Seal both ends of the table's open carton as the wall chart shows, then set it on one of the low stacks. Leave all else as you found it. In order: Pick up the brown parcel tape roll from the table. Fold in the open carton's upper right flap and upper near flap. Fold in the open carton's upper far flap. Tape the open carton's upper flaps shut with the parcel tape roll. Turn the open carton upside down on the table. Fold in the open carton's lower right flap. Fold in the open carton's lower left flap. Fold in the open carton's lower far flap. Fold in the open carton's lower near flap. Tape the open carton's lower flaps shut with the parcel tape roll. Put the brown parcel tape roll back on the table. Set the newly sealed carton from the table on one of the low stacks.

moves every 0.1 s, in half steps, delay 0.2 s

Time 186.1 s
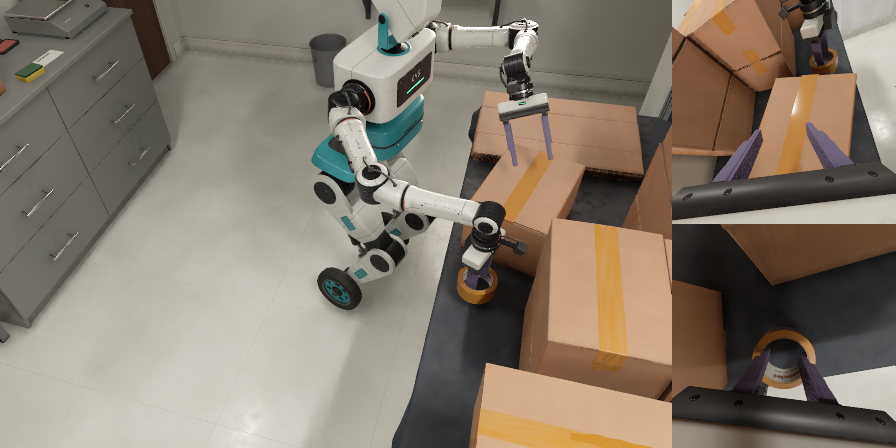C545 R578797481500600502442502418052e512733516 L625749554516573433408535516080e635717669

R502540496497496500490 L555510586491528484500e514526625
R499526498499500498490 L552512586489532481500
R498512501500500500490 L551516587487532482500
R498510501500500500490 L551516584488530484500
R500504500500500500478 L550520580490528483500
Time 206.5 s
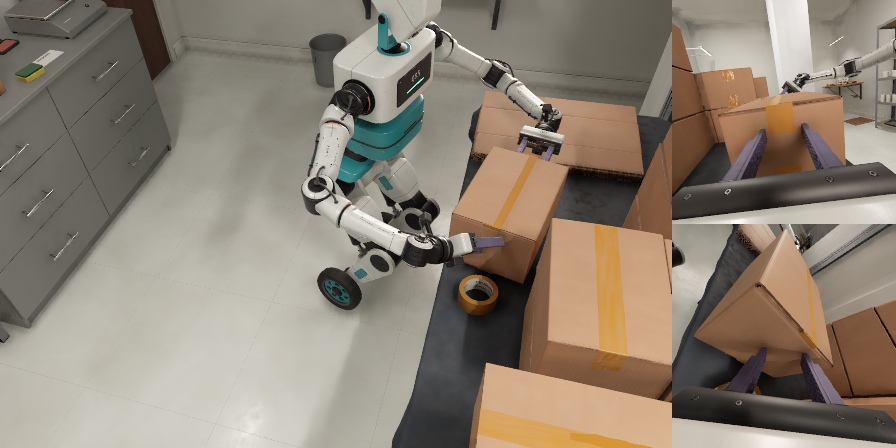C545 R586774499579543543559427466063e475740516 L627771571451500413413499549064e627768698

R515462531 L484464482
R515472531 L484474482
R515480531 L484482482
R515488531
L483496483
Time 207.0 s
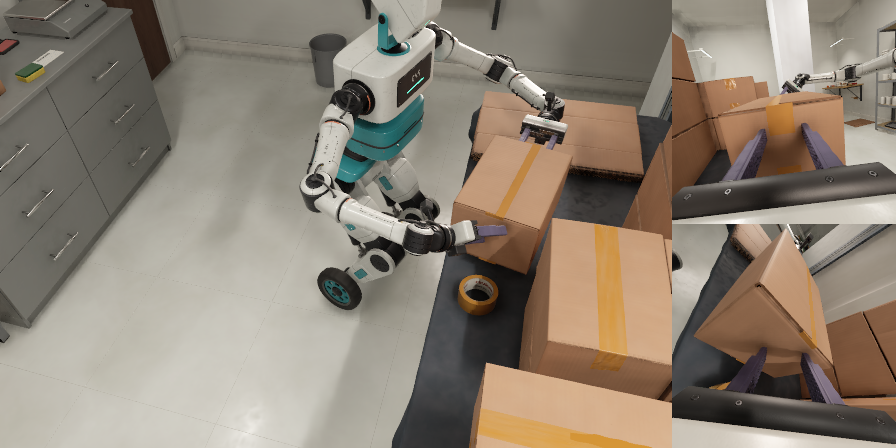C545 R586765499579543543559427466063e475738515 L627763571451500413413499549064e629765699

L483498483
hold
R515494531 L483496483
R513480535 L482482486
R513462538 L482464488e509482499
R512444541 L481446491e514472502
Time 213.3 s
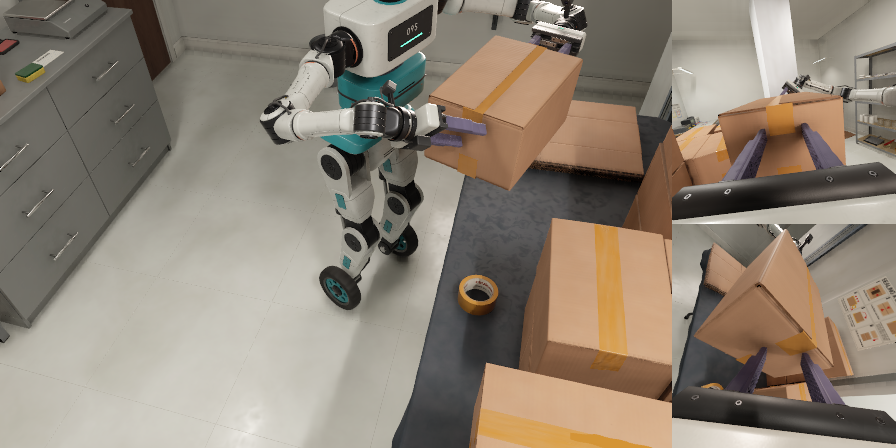C545 R561686498585543532553427458063e455688524 L611684565439499421421499561064e640707688

B498500485
B498500486
B498500487
B499500489
B499500490
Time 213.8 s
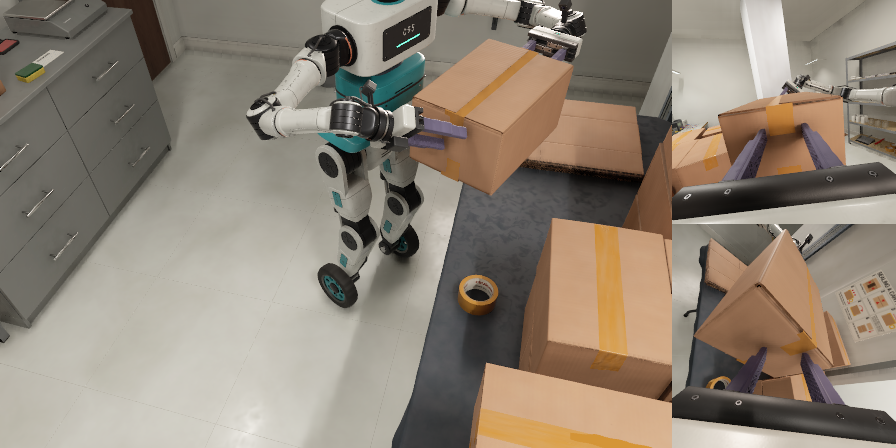C545 R551686497586543527551427455063e447688528 L605684560434499424424499566064e642707682

B499500492
B499500493
B500500495
B500500497
hold
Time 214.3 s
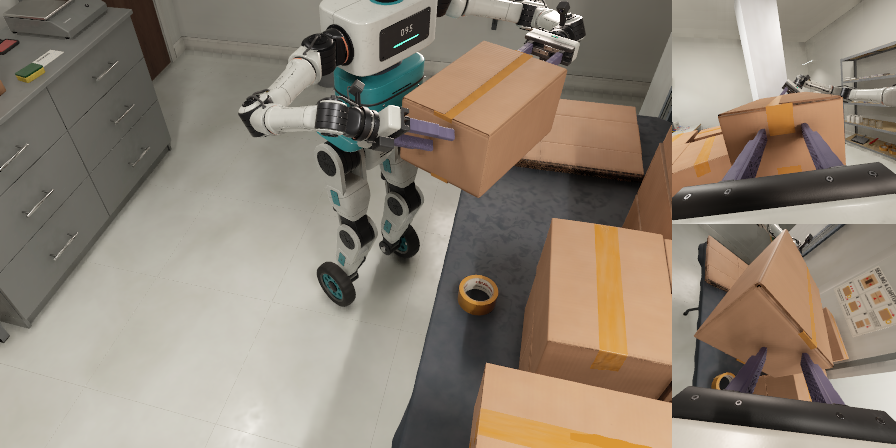C545 R546686496587543524549427453063e443688530 L602684557432499427427499568064e642707678

B499500499
R522496526503492498500 B499500497
B500500495
B500500494
B499500492
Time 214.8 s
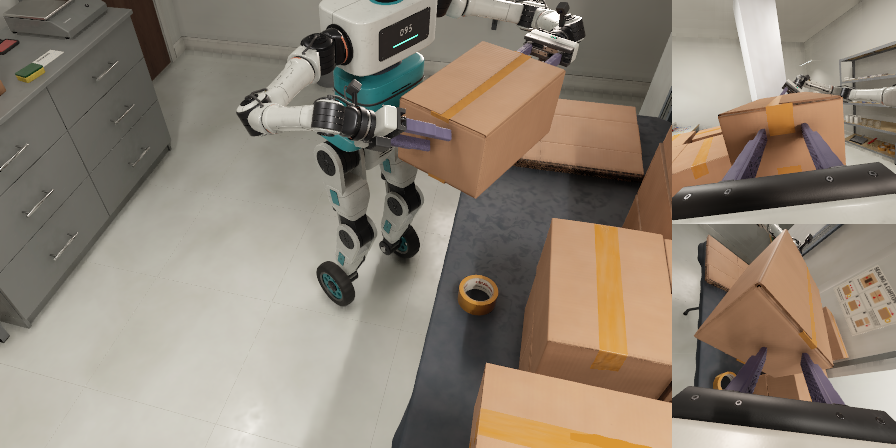C545 R544686496587543524549427453063e442688531 L601684557431499427427499569064e643707677

B498500490
R521496529 B498500489
B499500488
B499500486
B498500485
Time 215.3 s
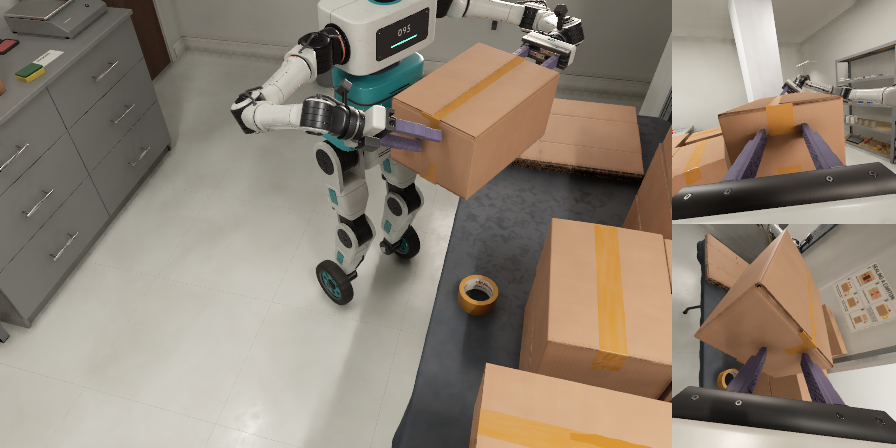C545 R538686495588543520547427451063e437688534 L597684554429499430430499571064e643707673

B498500484
B498500484
B498500483
B498500483
B498500483
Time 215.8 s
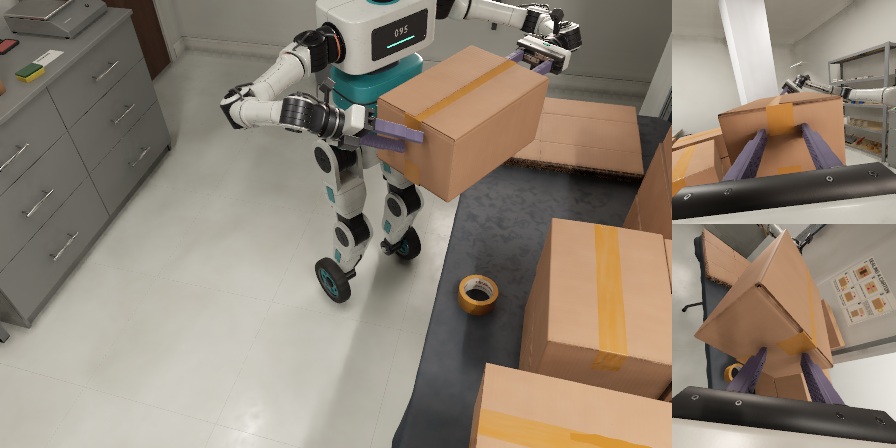C545 R528686495589543515544427448063e429688540 L591684550425499434434499575064e643707665

B498500483
B498500484
B498500485
B498500485
B498500486
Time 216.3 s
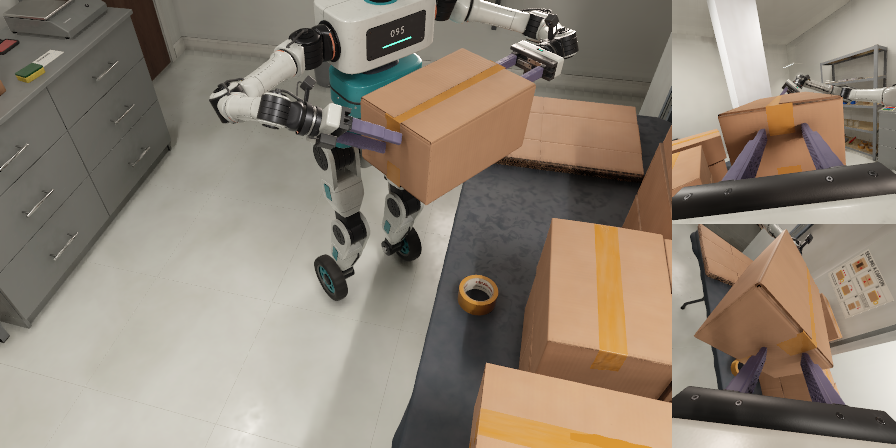C545 R518686495590543509540427445063e422688547 L583684546421499439439499579064e643707658

B499500487
B499500489
B499501491
B499500492
B499500494
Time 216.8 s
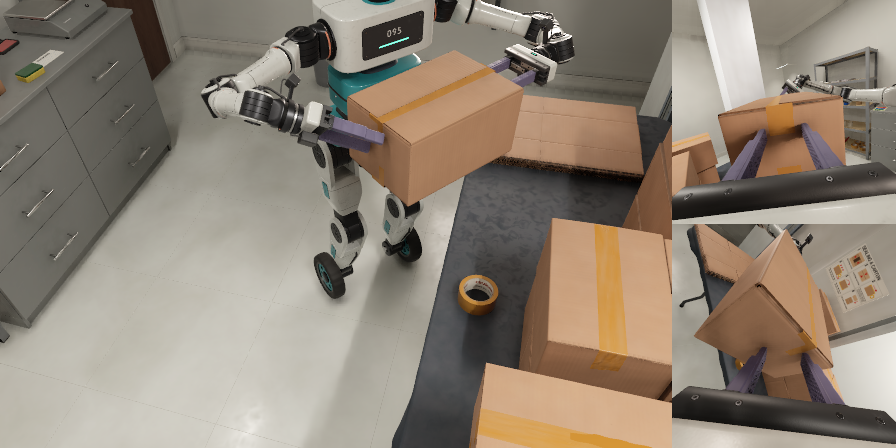C545 R510686495590543505538427444063e416688552 L578684543418499443443499582064e643707653

B499500496
B500500497
hold
B500500499
B499500497
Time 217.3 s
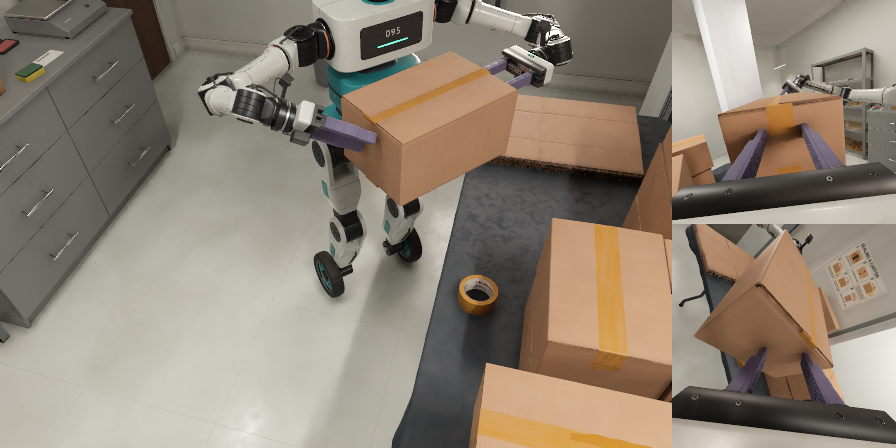C545 R507686496590543503537427443063e415688553 L576684542417499445445499583064e643707651

B499500495
B499500493
B499500491
B499500489
B499500488
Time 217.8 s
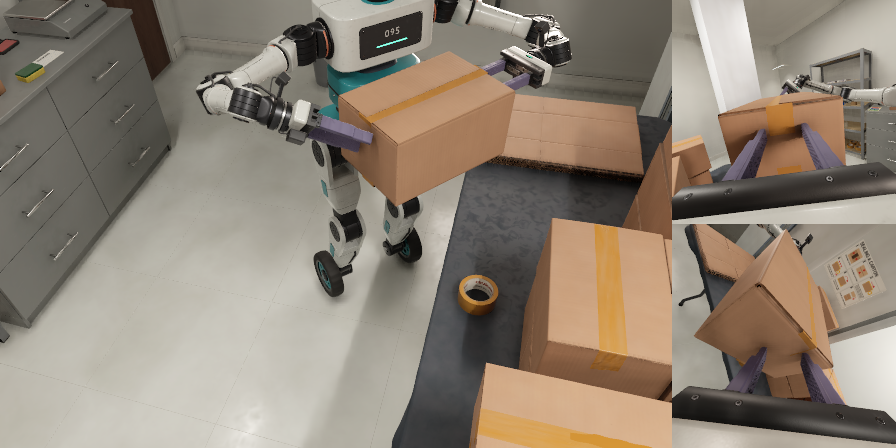C545 R504686496590543501536427442063e412688556 L573684541416499446446499584064e643707648

B498500487
B498500486
B498500485
B498500484
B498500483
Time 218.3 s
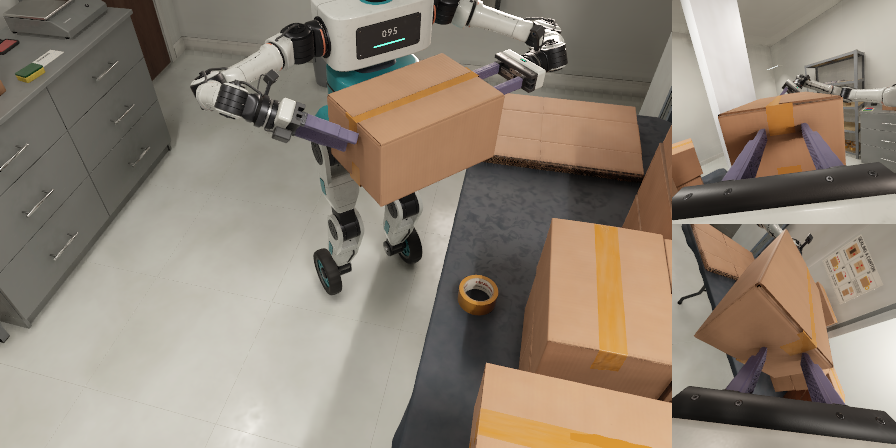C545 R495686498590543497533427441063e407688562 L567684539413499450450499587064e642707642

B498500483
B498500483
B498500483
B498500483
B498500484
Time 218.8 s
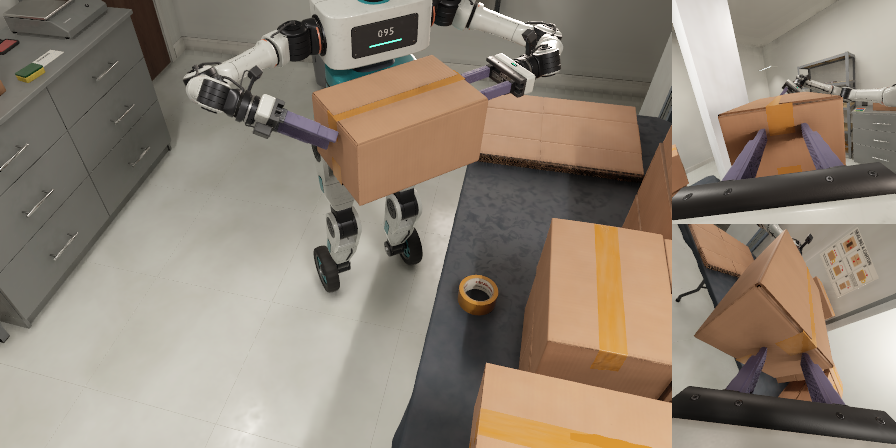C545 R485686500590543491529427439063e401688570 L559684537410499456456499590064e641707635

B498500485
B499500486
B499500487
B499500488
B498500490
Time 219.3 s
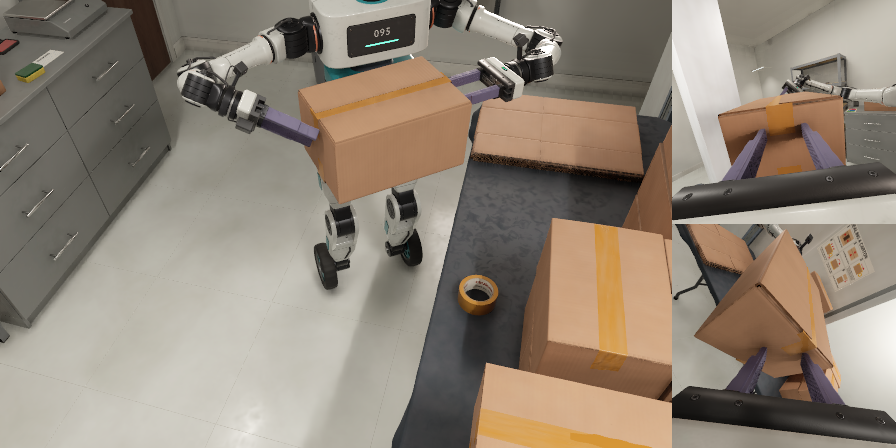C545 R475686503589543486525427437063e396688577 L552684535408499462462499592064e639707628

B499500492
B499500493
B499500495
B500500497
hold
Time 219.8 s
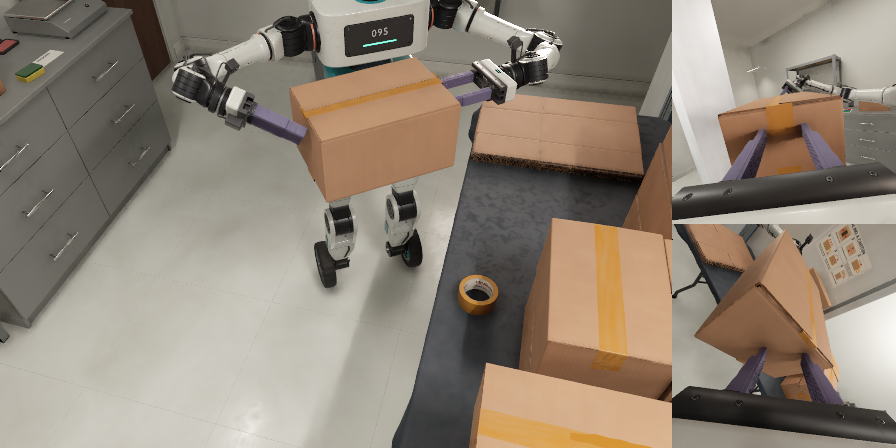C545 R470686504589543483523427436063e393688581 L548684534406499465465499594064e638707625

B500500499
B499500497
B499500495
B499500494
B499500492
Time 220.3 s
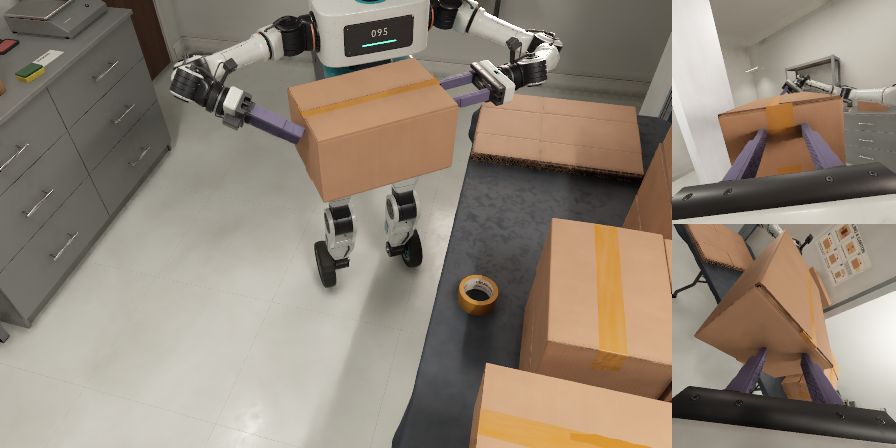C545 R468686505589543482522427436063e392688583 L546684534406499466466499594064e637707623

B499500490
B499500489
B498500487
B498500486
B498500485
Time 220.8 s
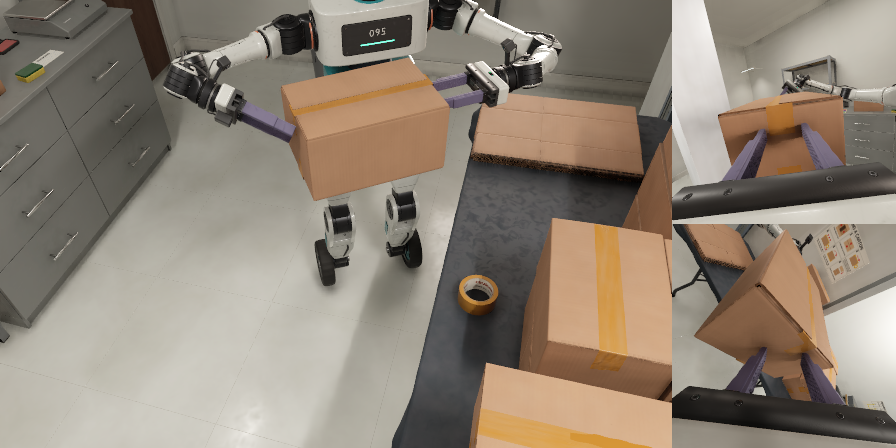C545 R463686507588543479520427435063e389688588 L542684533405499469469499595064e636707619

B498500485
B498500484
B498500483
B498500483
B498500483
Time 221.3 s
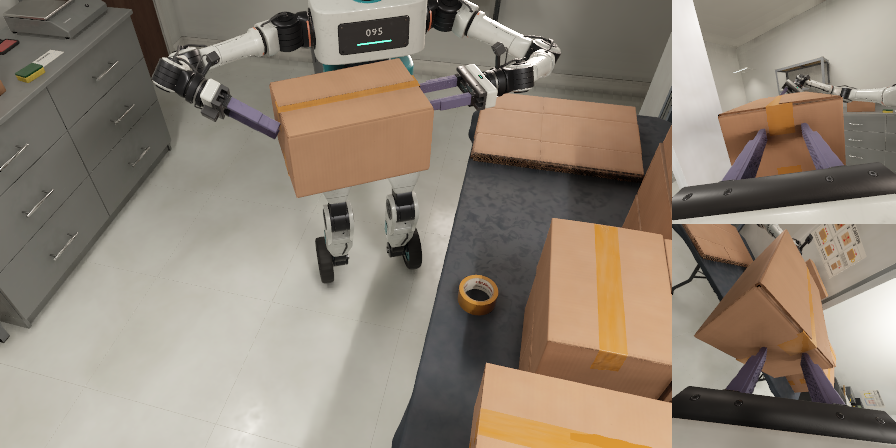C545 R454686511586543473516427434063e385688597 L534684533403499475475499597064e633707613

B498501483
B498501483
B498500484
B499499486
B499500487
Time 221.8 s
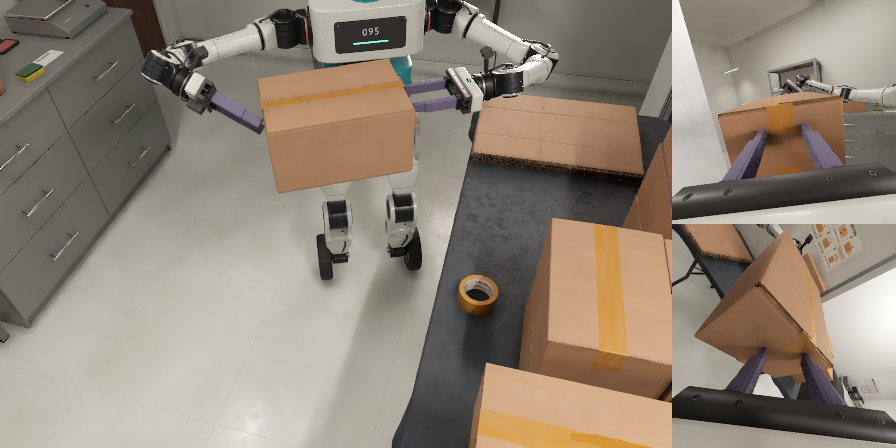C545 R444686517584543468512427433063e382688606 L526684533402499481481499598064e630707606

B498500487
B498500488
B499500490
B499500492
B499500494
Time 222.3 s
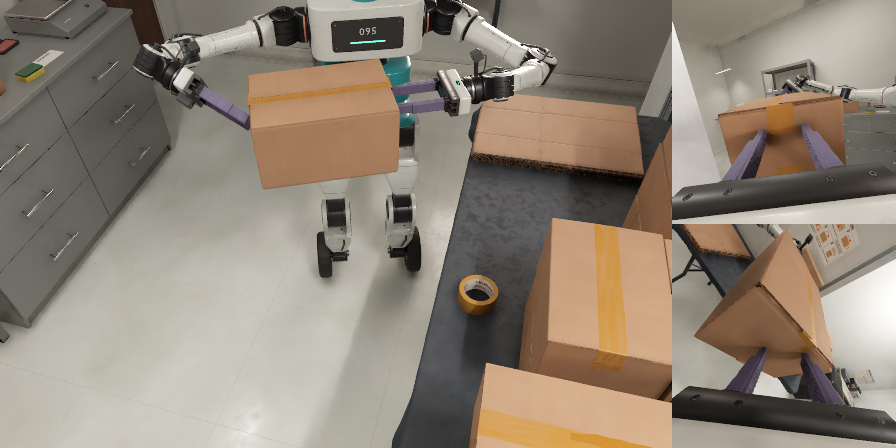C545 R437686521583543464508427433063e379688613 L519684533401499486486499599064e627707601

B500500496
B500500497
hold
B500500498
B499500495
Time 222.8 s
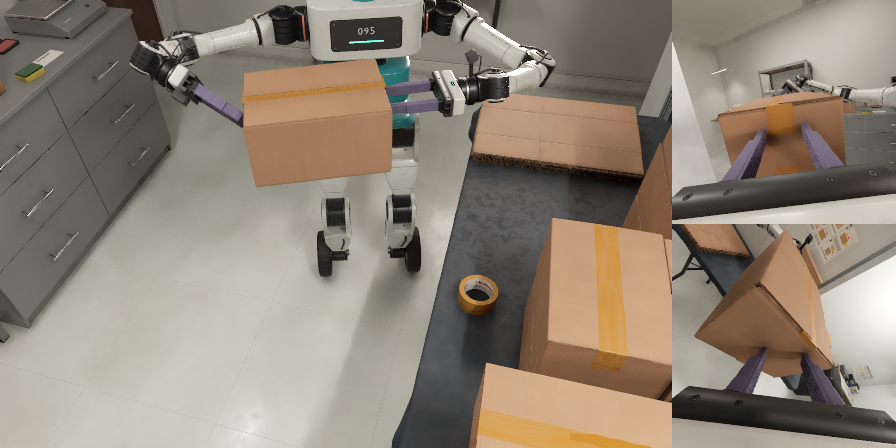C545 R434686522582543462507427432063e378688615 L517684533401499488488499599064e626707599

B499500491
B499500488
B498500486
B498500485
B498500485
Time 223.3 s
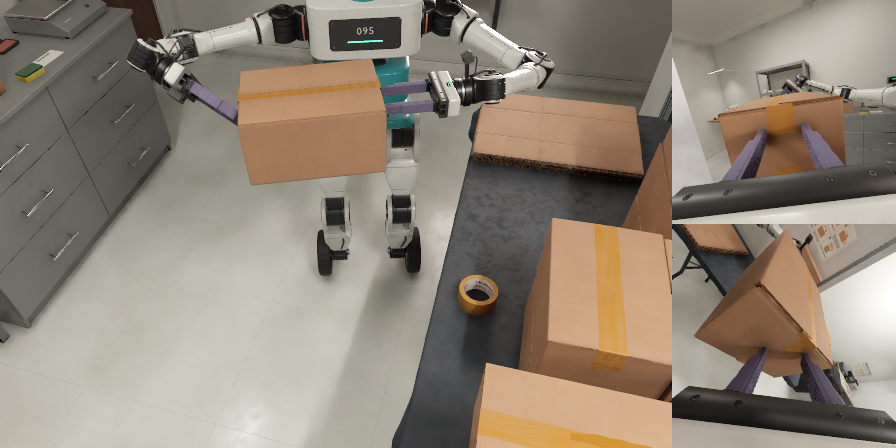C545 R430686525581543460505427432063e377688620 L513684533400499491491499600064e624707596

B498500485
B498500486
B499500487
B499500490
B499500493
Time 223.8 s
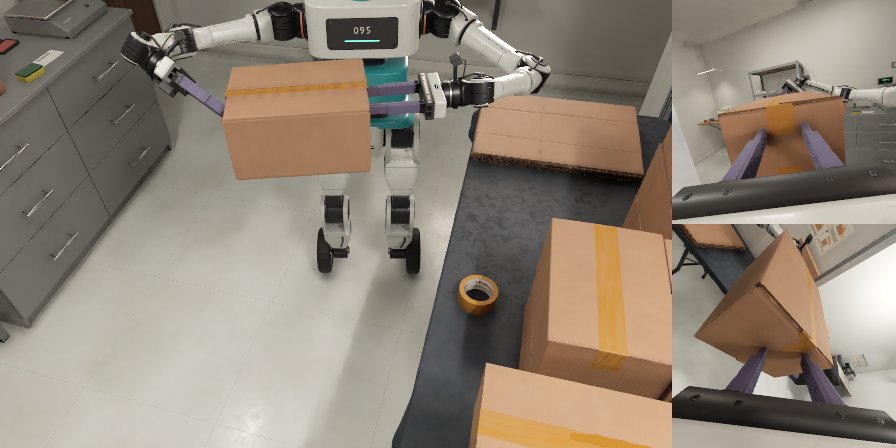C545 R423686531579543455501427432063e375688629 L506684534400499497497499600064e620707590

hold
hold
B502500500
B504500499
R534498503 B505500498
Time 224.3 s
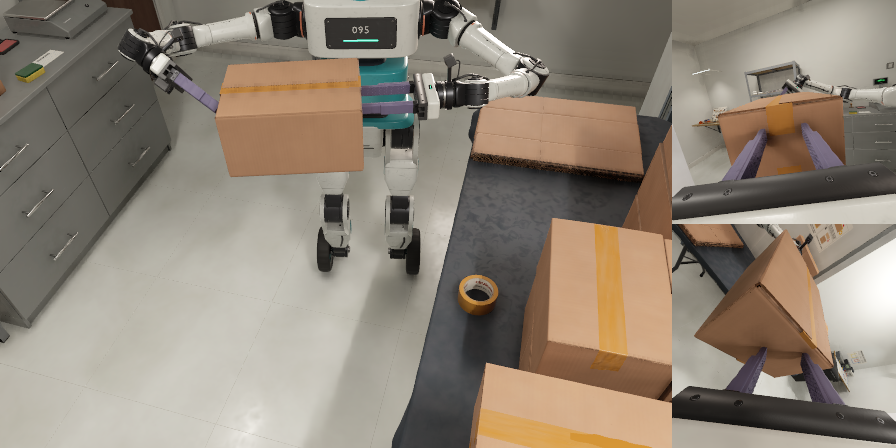C545 R421686533578543454500427432063e374688630 L504684534400499498498499600064e619707589

B506500497
B507500496
B508500496
B509500496
B510500496
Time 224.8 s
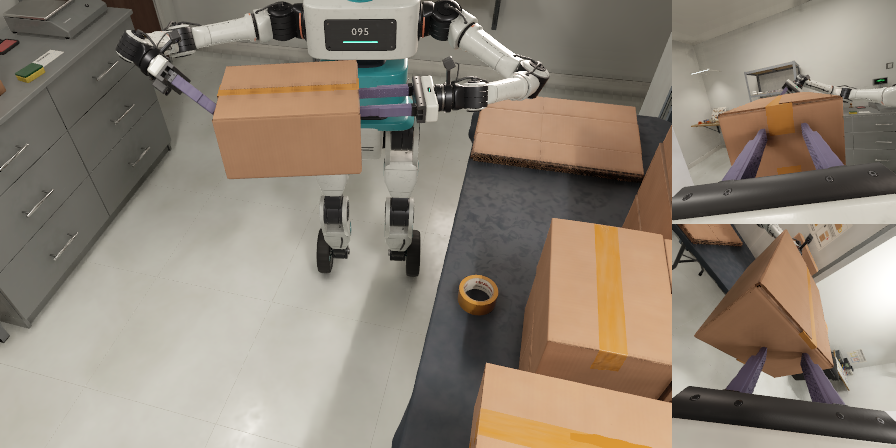C545 R419686530577543453499427432063e374688628 L502684531400499499499499600064e618707584

B510500496
B510500496
B510500496
B510500496
B509500496
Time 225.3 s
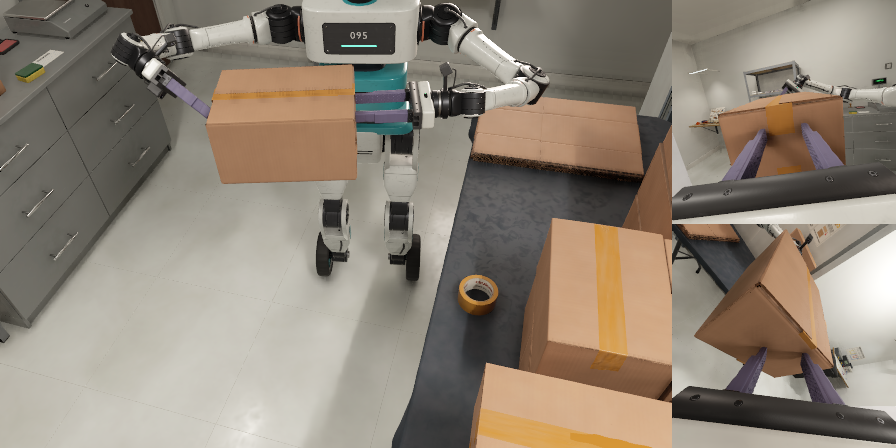C545 R416686526577543452498427432063e373688625 L500684526400499501501499600064e616707577

B508500496
B507500497
B505500498
B504500498
B503500499
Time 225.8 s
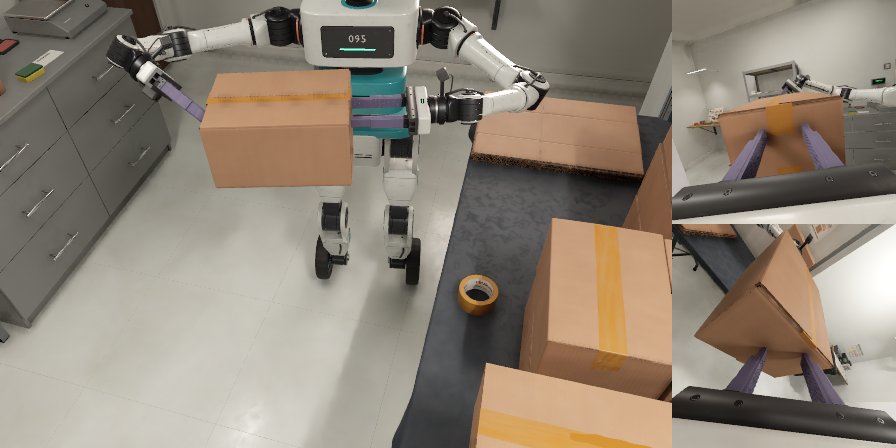C545 R414686523576543451497427432063e372688622 L497684521400499502502499600064e615707571

hold
B501500500
B501500499
B503500498
B504500498
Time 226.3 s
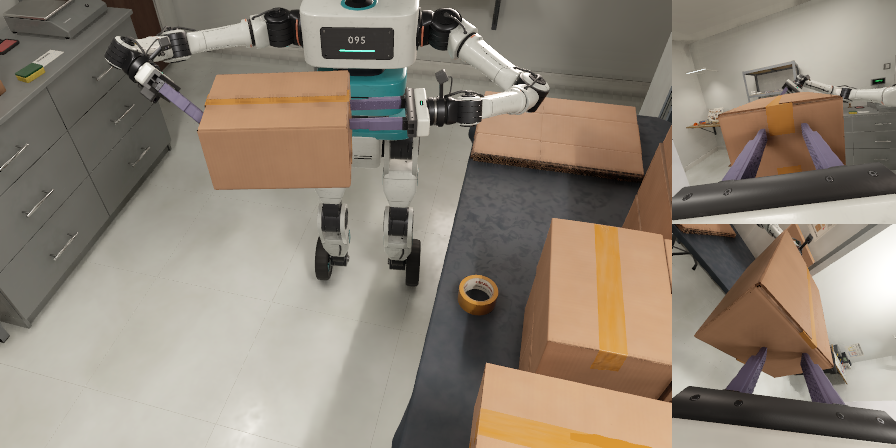C545 R414686522576543451497427432063e371688622 L497684520400499503503499600064e614707570

B506500498
B507500497
B508500496
B509500496
B509500496
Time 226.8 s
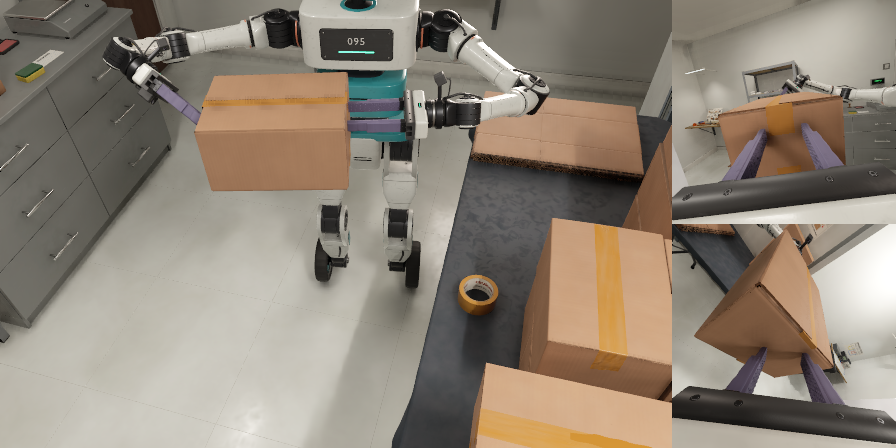C545 R412686520575543450497427432063e371688620 L495684518400499504504499600064e613707566

B509500496
B510500496
B511500496
B510500496
B510500496
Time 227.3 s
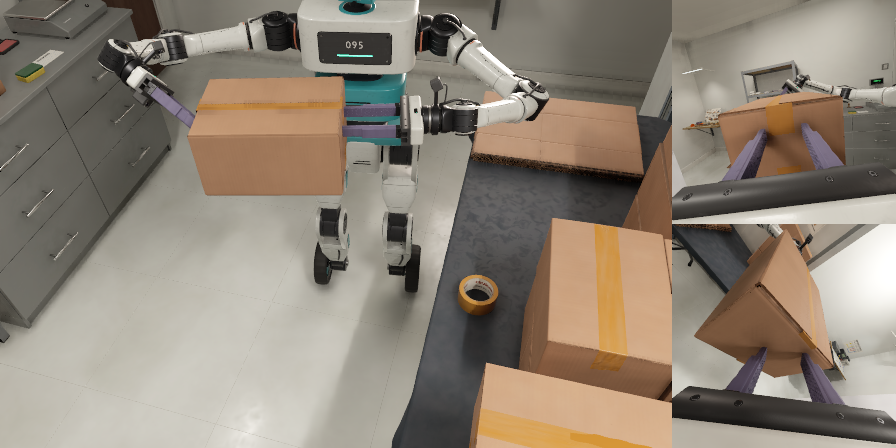C545 R409686516574543449495427432063e370688617 L492684513400499505505499600064e611707559

B509500496
B509500496
B508500496
B507500497
B506500498
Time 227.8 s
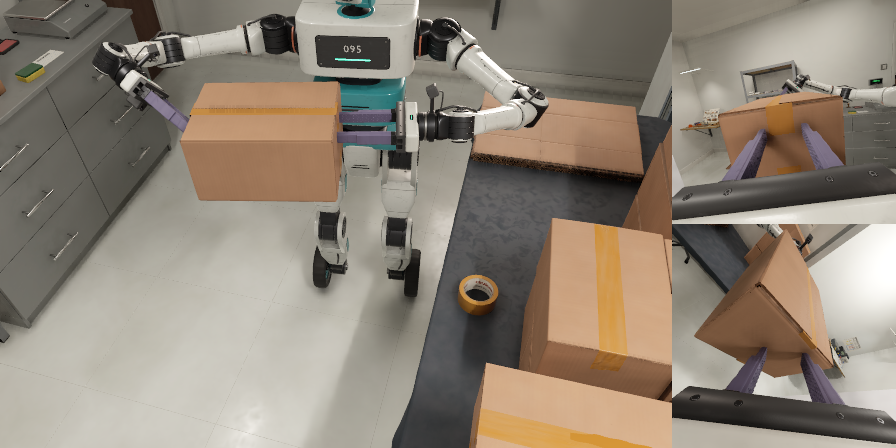C545 R407686513574543448494427432063e369688614 L490684507400499507507499600064e609707552

B504500498
B503500498
hold
hold
B501500500
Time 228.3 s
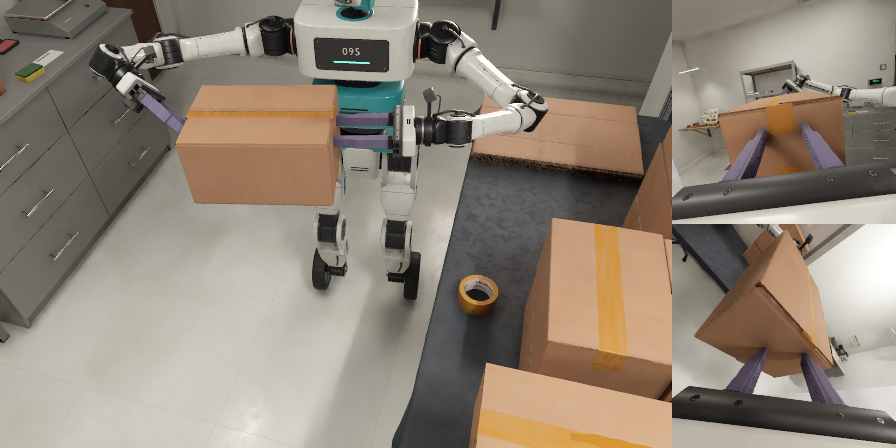C545 R405686511573543447494427432063e368688613 L488684505400499508508499600064e608707549

B503500499
B504500498
B505500498
B506500497
B507500497
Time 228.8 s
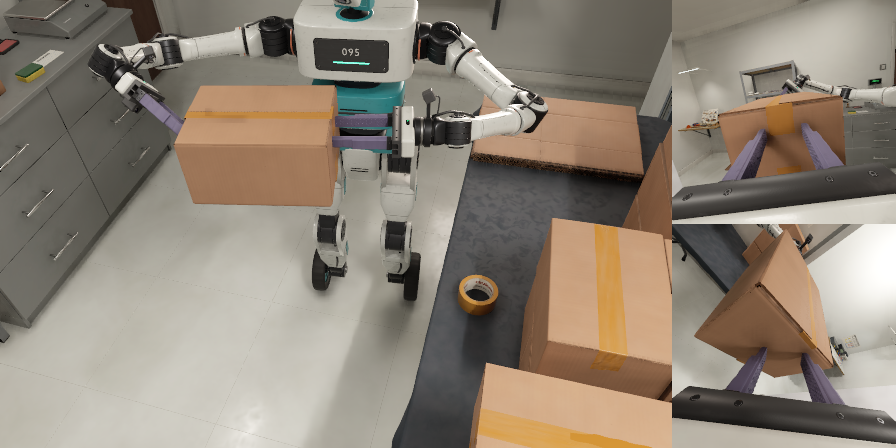C545 R404686510573543447494427432063e368688612 L487684504400499508508499600064e607707547

B508500497
B509500496
B510500496
B510500496
B510500496
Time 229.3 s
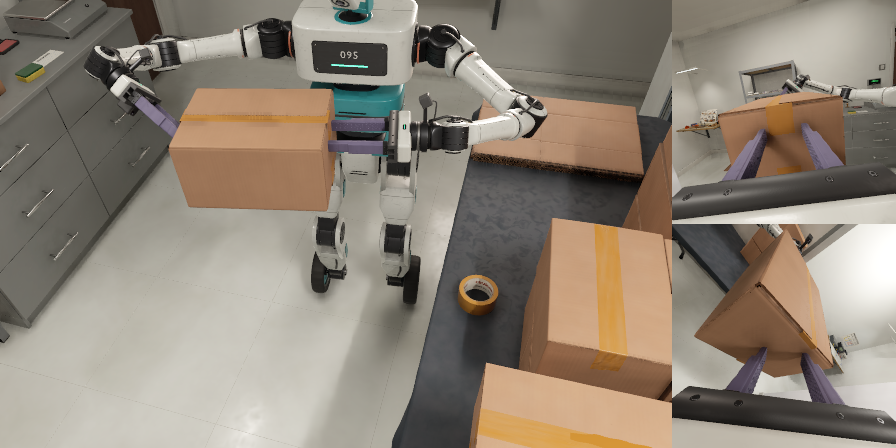C545 R402686507572543446493427433063e367688609 L485684500400499509509499600064e605707541

B510500495
B510500495
B510500496
B509500496
B508500496
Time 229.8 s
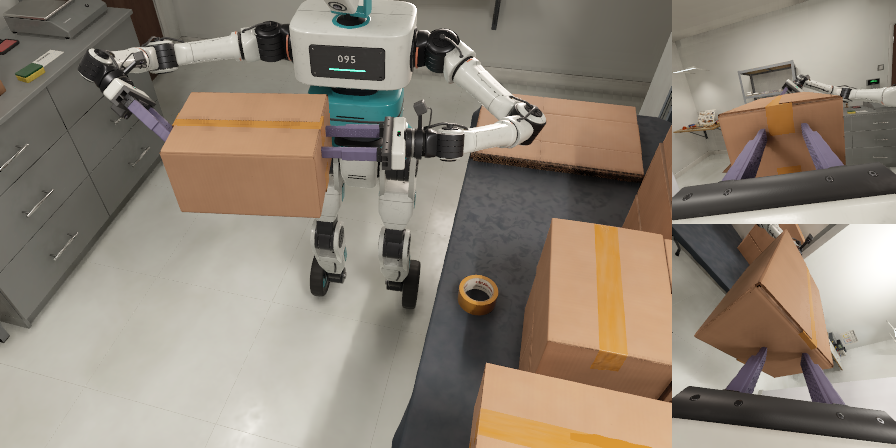C545 R399686503571543444492427433063e365688606 L482684495401499511511499599064e603707534

B507500497
B506500498
B505500498
B504500498
B503500499
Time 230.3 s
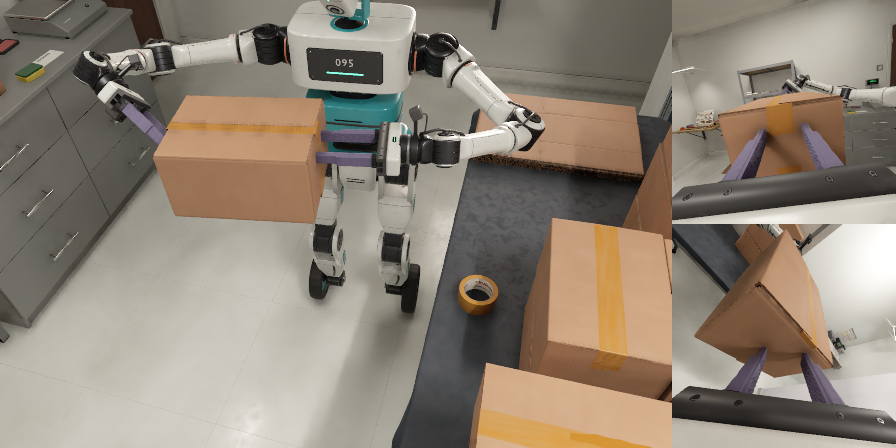C545 R397686501571543444491427433063e364688604 L479684491401499512512499599064e601707529

hold
hold
B501500499
B503500498
B505500498
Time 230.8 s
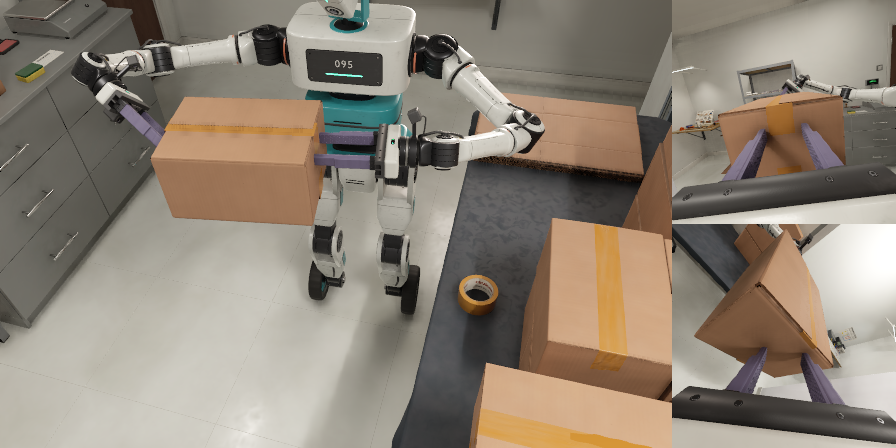C545 R396686500571543443491427433063e364688603 L479684490401499512512499599064e601707528

B507500498
B508500497
B508500496
B509500496
B509500496
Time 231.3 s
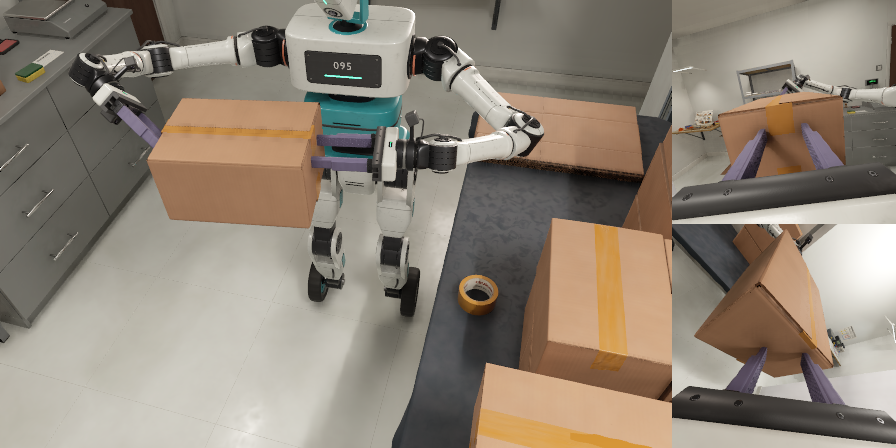C545 R394686498570543443490427433063e363688601 L477684487401499513513499599064e599707523

B510500496
B510500496
B510500496
B510500495
B510499495
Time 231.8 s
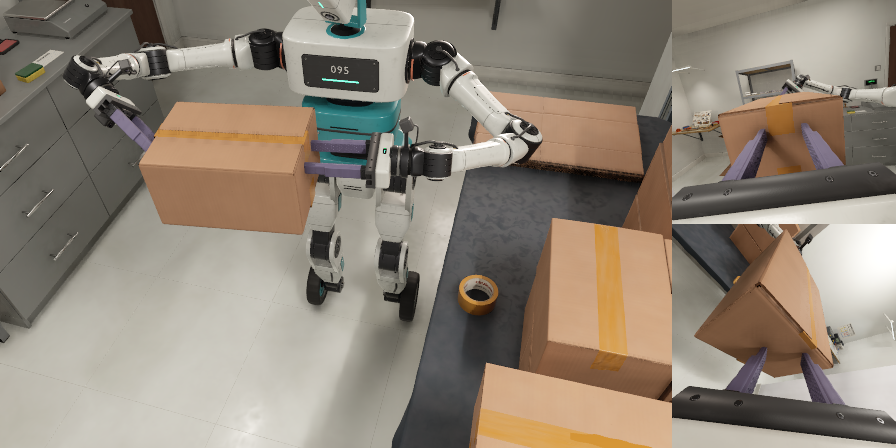C545 R391686494569543442489427433063e362688598 L473684482401499515515499599064e596707517

B509499496
B508500497
B507501497
B506500497
B505500498
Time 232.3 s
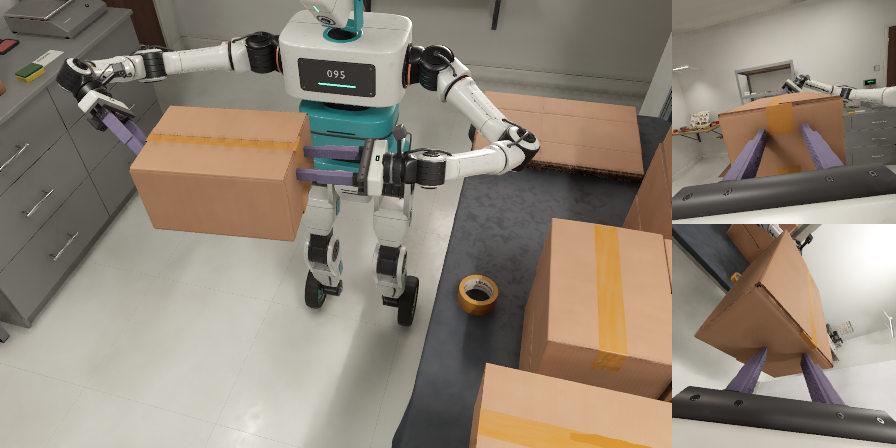C545 R388686491568543441488427433063e360688596 L470684478401499516516499599064e593707510

B503500499
B502500499
hold
B501500500
B502500499
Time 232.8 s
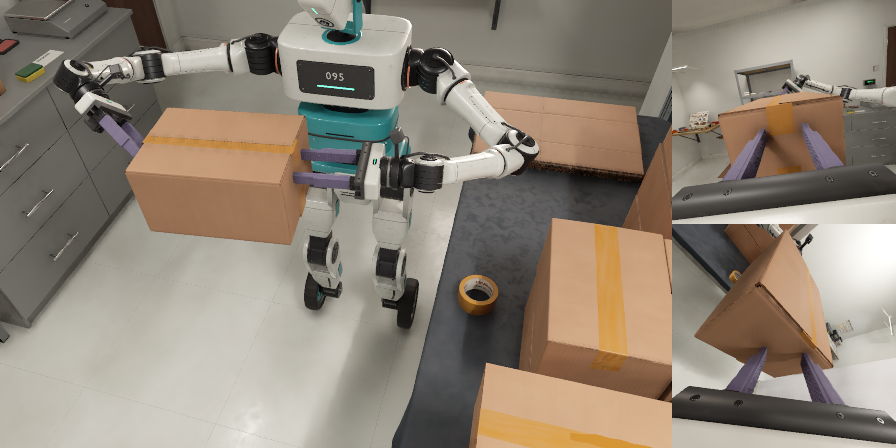C545 R387686490568543440487427433063e360688595 L469684476401499517517499599064e592707508

B503500498
B505500498
B506500498
B507500497
B508500497
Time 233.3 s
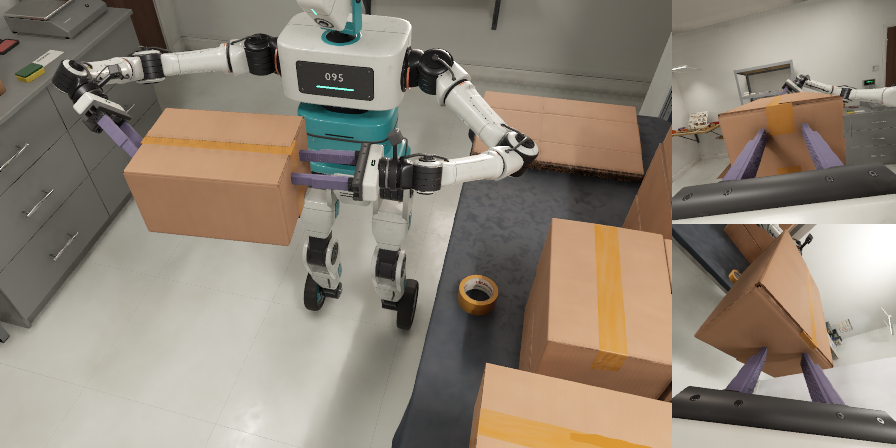C545 R386686489567543440487427433063e359688594 L468684475402499518518499598064e591707506

B509500496
B509500496
B510500496
B510500496
B510500495
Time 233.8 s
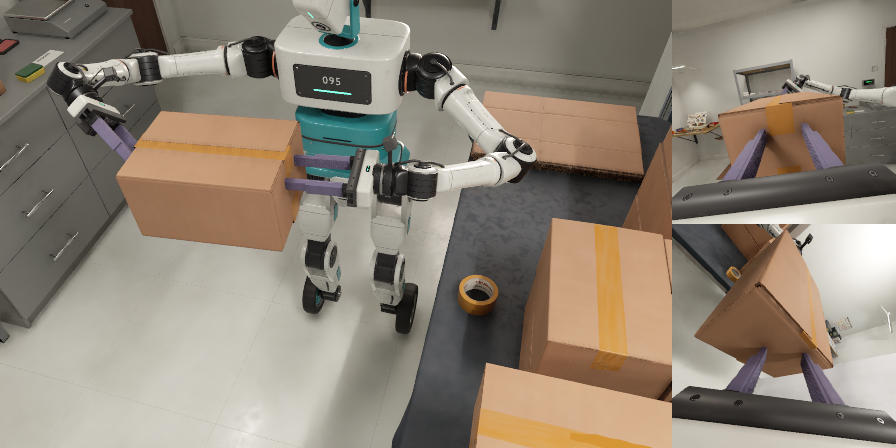C545 R383686486567543439486427434063e358688591 L465684470402499519519499598064e589707500

B510500495
B510500496
B510500496
B509500496
B508500497
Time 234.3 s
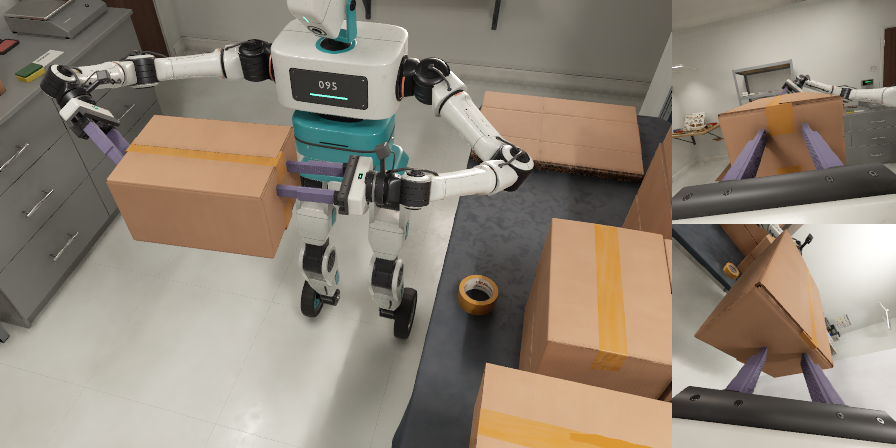C545 R379686482566543438485427434063e356688588 L461684466402499521521499598064e585707493

B507500497
B506500497
B505500498
B503500499
B502500499
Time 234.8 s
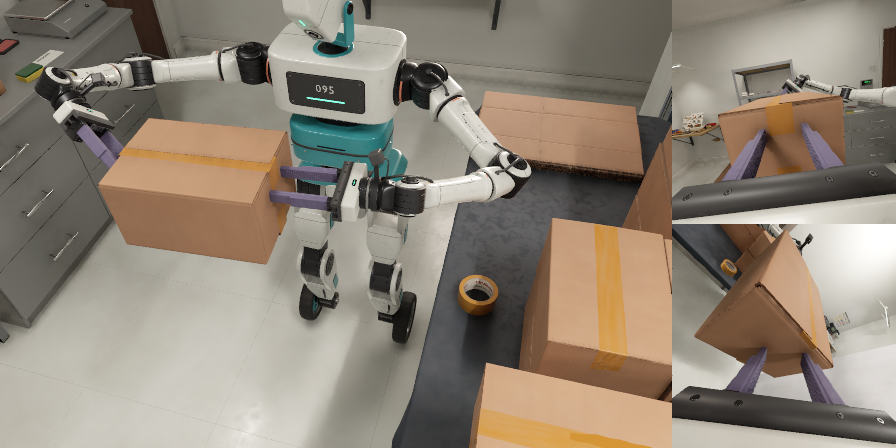C545 R377686480565543437484427434063e355688586 L458684462402499522522499598064e583707488

hold
B501500500
B502500499
B503500498
B505500498
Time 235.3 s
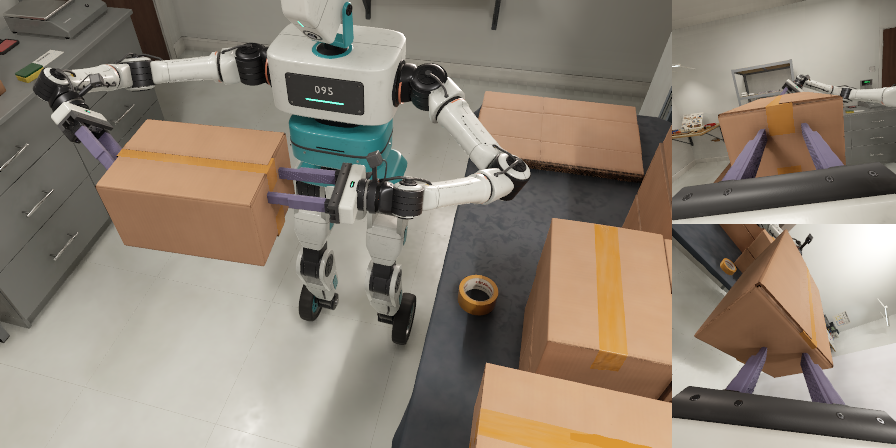C545 R376686479565543437484427434063e354688585 L458684461402499522522499598064e583707487

B506500498
B507500497
B508500496
B509500496
B510500496
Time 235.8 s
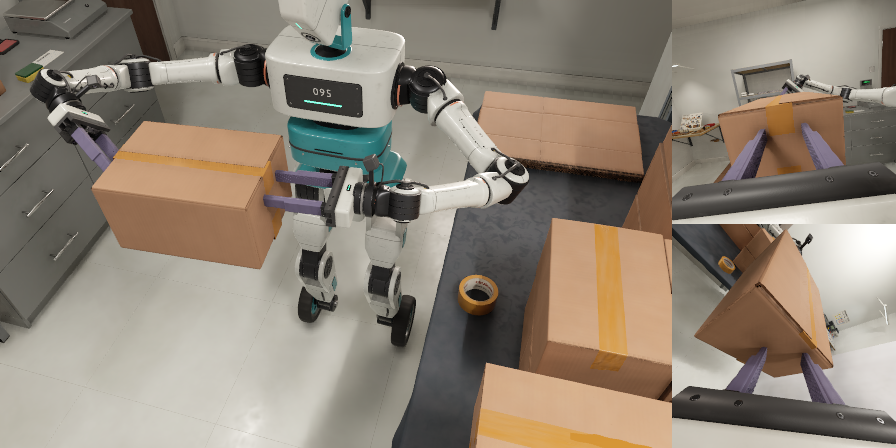C545 R374686478564543436483427434063e353688584 L455684459403499523523499597064e580707483

B510500496
B510500496
B510500496
B510500496
B509500496
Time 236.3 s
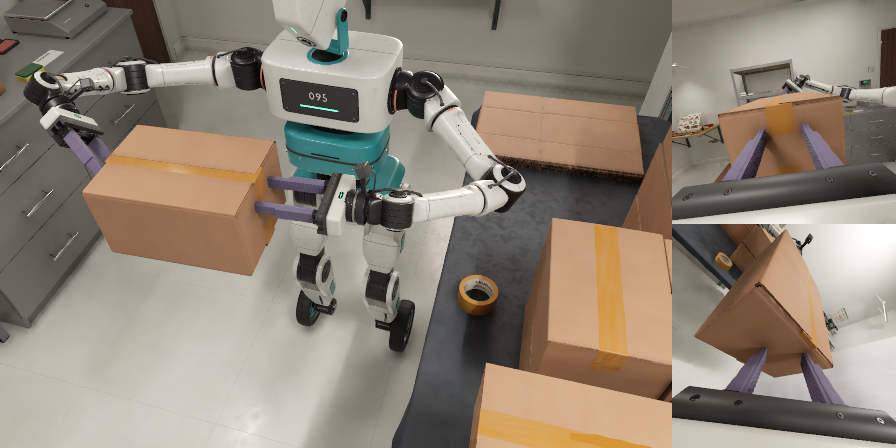C545 R371686474563543435482427434063e352688581 L452684454403499525525499597064e577707476

B509500496
B508500496
B508500497
B507500497
B505500498
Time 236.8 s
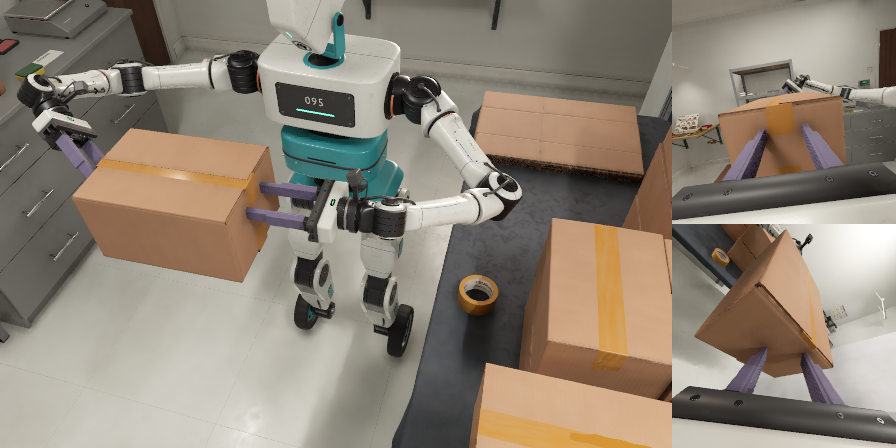C545 R368686471562543434481427435063e350688578 L448684450403499526526499597064e574707471

B503500498
B502500499
hold
B501500500
B502500499
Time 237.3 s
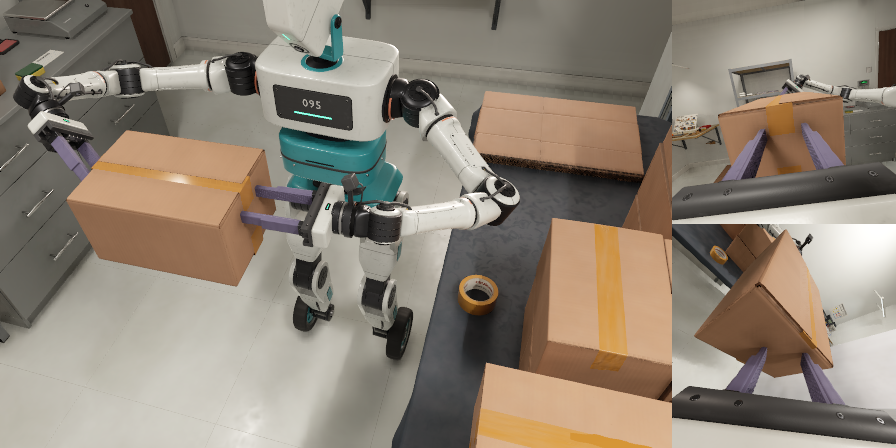C545 R366686470562543434481427435063e349688577 L446684448404499527527499596064e573707468

B504500498
B506500497
B507500497
B508500497
B509499496
